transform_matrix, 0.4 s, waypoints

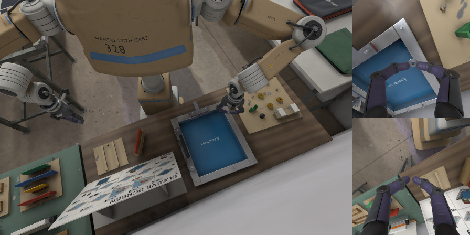R 260 -310 162, 0 0 -100, 20 98 0, 4, tips 0 -11 146, 0 10 146. L 218 371 69, 0 0 -100, 18 98 0, 12, tips 0 18 130, 0 -11 131. Base. Camera 574 165 836, -41 -5 -91, 3 100 -7
right matrix: -0.979 0.204 0.000 0.260 0.204 0.979 -0.003 -0.310 0.000 -0.003 -1.000 0.162; gripper: 0.004; thumb: 0.000 -0.011 0.146; index: 0.000 0.010 0.146
left matrix: -0.983 0.184 0.002 0.218 0.184 0.983 0.001 0.371 -0.002 0.001 -1.000 0.069; gripper: 0.012; thumb: 0.000 0.018 0.130; index: 0.000 -0.011 0.131
base: 0.000 0.000 0.000

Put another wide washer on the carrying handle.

right matrix: -0.979 0.204 -0.001 0.260 0.204 0.979 -0.002 -0.311 0.000 -0.002 -1.000 0.161; gripper: 0.005
left matrix: -0.993 -0.120 -0.001 0.255 -0.120 0.993 0.000 0.230 0.001 0.000 -1.000 0.071; gripper: 0.000; thumb: 0.000 0.013 0.127; index: 0.000 -0.003 0.126
